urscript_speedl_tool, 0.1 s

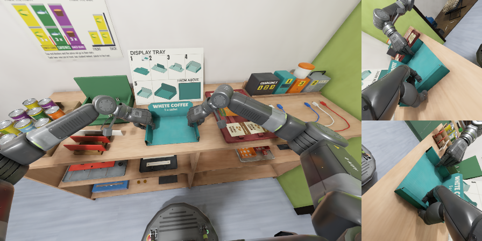R 83 476 397, 15 96 25, -99 16 -2, 0, tips 14 43 122, 16 63 124, 6 45 63, -10 43 56, -22 41 51. L -158 474 375, 8 97 23, -99 9 -5, 7, tips 16 -35 122, 16 -69 126, 7 -45 63, -10 -43 56, -22 -42 51. Base. Head -5 44. Camera 496, 1 74 67, 100 -1 0

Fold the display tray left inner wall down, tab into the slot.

speedl(in_tool([0.000, 0.000, 0.000, 0.00, 0.00, 0.00]), a=5) # right
rq_move(254) # right
set_thumb([0.000, 0.000, 0.000]) # right
set_index([0.000, 0.000, 0.000]) # right
set_middle([0.000, 0.000, 0.000]) # right
set_ring([0.000, 0.000, 0.000]) # right
set_little([0.000, 0.000, 0.000]) # right
speedl(in_tool([0.002, -0.010, 0.000, -0.54, 0.03, -0.02]), a=5) # left
rq_move(255) # left
set_thumb([0.000, 0.000, 0.000]) # left
set_index([0.000, 0.000, 0.000]) # left
set_middle([0.000, 0.000, 0.000]) # left
set_ring([0.000, 0.000, 0.000]) # left
set_little([0.000, 0.000, 0.000]) # left
set_base([0.000, 0.000, 0.00])
set_head([0.00, 0.00])
